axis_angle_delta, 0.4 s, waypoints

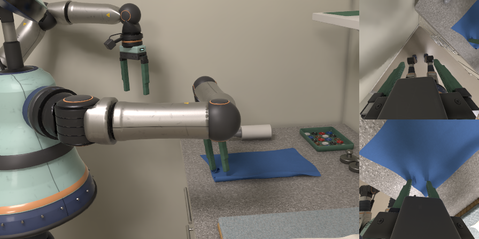R 431 -311 934, -1 -19 -98, -6 -98 19, 40. L 411 -6 1126, 0 0 -100, 0 -100 0, 80. Camera -401 -936 1428, 70 64 -32, 67 -74 -5

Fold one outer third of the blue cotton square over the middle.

right position: -0.2 2.5 -0.2; rotation: 1.00 -0.05 0.00 13.5
left position: 0.0 0.0 0.0
